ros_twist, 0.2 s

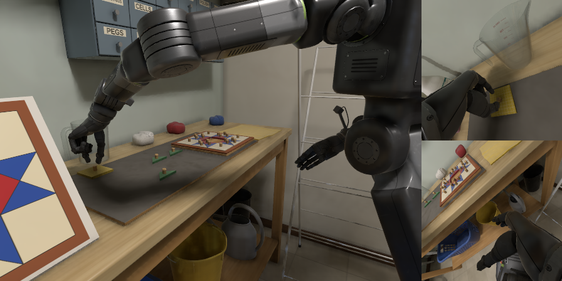R 255 -8 -9, -21 87 -45, 91 0 -42, 96, tips 15 -12 123, 21 106 124, 4 106 125, -13 107 122, -28 104 102. L 417 703 56, 0 0 -100, -65 -76 0, 11, tips 15 -28 124, 15 -65 125, 6 -43 74, -10 -40 66, -22 -39 59. Base. Camera -390 665 305, 88 -39 -26, -41 -91 -1

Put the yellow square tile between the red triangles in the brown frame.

right_twist: {linear: {x: 0.000, y: 0.000, z: 0.000}, angular: {x: 0.00, y: 0.00, z: 0.00}}
right_gripper: {position: 0.096}
right_thumb: {thumb_x: 0.000, thumb_y: 0.000, thumb_z: 0.000}
right_index: {index_x: 0.000, index_y: 0.000, index_z: 0.000}
right_middle: {middle_x: 0.000, middle_y: 0.000, middle_z: 0.000}
right_ring: {ring_x: 0.000, ring_y: 0.000, ring_z: 0.000}
right_little: {little_x: 0.000, little_y: 0.000, little_z: 0.000}
left_twist: {linear: {x: 0.004, y: 0.001, z: 0.003}, angular: {x: 0.00, y: 0.00, z: 0.00}}
left_gripper: {position: 0.011}
left_thumb: {thumb_x: 0.000, thumb_y: 0.000, thumb_z: 0.000}
left_index: {index_x: 0.000, index_y: 0.000, index_z: 0.000}
left_middle: {middle_x: 0.000, middle_y: 0.000, middle_z: 0.000}
left_ring: {ring_x: 0.000, ring_y: 0.000, ring_z: 0.000}
left_little: {little_x: 0.000, little_y: 0.000, little_z: 0.000}
cmd_vel: {linear: {x: 0.000, y: 0.000}, angular: {z: 0.00}}
